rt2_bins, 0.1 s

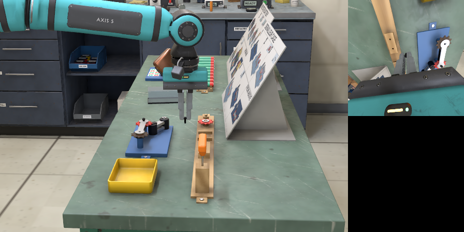R 727 126 106, -1 0 -100, -100 -6 1, 7. Camera 786 -1182 556, -6 94 -33, 100 6 -1

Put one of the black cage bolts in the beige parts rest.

0 137 128 121 128 128 124 255
